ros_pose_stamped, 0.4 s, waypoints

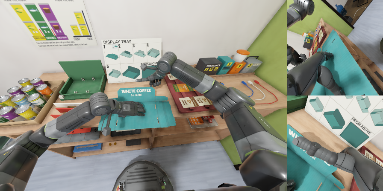R 536 -105 65, -28 7 -96, 95 12 -27, 22, tips 123 10 36, 21 49 123, 6 44 74, -10 40 66, -21 39 60. L 396 35 9, 32 0 -95, -4 100 -1, 96, tips 11 19 120, 22 -119 118, 2 -123 123, -14 -118 118, -31 -112 97. Base. Head -5 44. Camera 106 -8 496, 67 -6 -74, -9 -100 1
right_pose: {position: {x: 0.5358, y: -0.1054, z: 0.0652}, orientation: {x: -0.661, y: -0.736, z: 0.068, w: 0.131}}
right_gripper: {position: 0.0220}
right_thumb: {thumb_x: 0.1233, thumb_y: 0.0096, thumb_z: 0.0363}
right_index: {index_x: 0.0213, index_y: 0.0493, index_z: 0.1234}
right_middle: {middle_x: 0.0063, middle_y: 0.0438, middle_z: 0.0742}
right_ring: {ring_x: -0.0100, ring_y: 0.0404, ring_z: 0.0662}
right_little: {little_x: -0.0214, little_y: 0.0394, little_z: 0.0598}
left_pose: {position: {x: 0.3957, y: 0.0353, z: 0.0087}, orientation: {x: -0.019, y: 0.986, z: -0.001, w: 0.163}}
left_gripper: {position: 0.0960}
left_thumb: {thumb_x: 0.0113, thumb_y: 0.0194, thumb_z: 0.1198}
left_index: {index_x: 0.0217, index_y: -0.1187, index_z: 0.1181}
left_middle: {middle_x: 0.0019, middle_y: -0.1234, middle_z: 0.1227}
left_ring: {ring_x: -0.0136, ring_y: -0.1177, ring_z: 0.1176}
left_little: {little_x: -0.0313, little_y: -0.1116, little_z: 0.0972}
base: {forward: 0.0000, left: 0.0000, turn_left: 0.000}
head: {pan: -0.086, tilt: 0.767}

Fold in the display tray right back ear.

right_pose: {position: {x: 0.5383, y: -0.1336, z: 0.0558}, orientation: {x: -0.677, y: -0.724, z: 0.070, w: 0.113}}
right_gripper: {position: 0.0249}
right_thumb: {thumb_x: 0.1233, thumb_y: 0.0037, thumb_z: 0.0332}
right_index: {index_x: 0.0218, index_y: 0.0490, index_z: 0.1231}
right_middle: {middle_x: 0.0063, middle_y: 0.0438, middle_z: 0.0743}
right_ring: {ring_x: -0.0101, ring_y: 0.0404, ring_z: 0.0655}
right_little: {little_x: -0.0209, little_y: 0.0392, little_z: 0.0589}
left_pose: {position: {x: 0.3968, y: 0.0393, z: -0.0039}, orientation: {x: -0.020, y: 0.987, z: 0.009, w: 0.157}}
left_thumb: {thumb_x: 0.0141, thumb_y: 0.0141, thumb_z: 0.1219}
left_index: {index_x: 0.0220, index_y: -0.1165, index_z: 0.1191}
left_middle: {middle_x: 0.0034, middle_y: -0.1170, middle_z: 0.1254}
left_ring: {ring_x: -0.0136, ring_y: -0.1179, ring_z: 0.1175}
left_little: {little_x: -0.0312, little_y: -0.1113, little_z: 0.0971}
base: {forward: 0.0001, left: -0.0001, turn_left: 0.000}
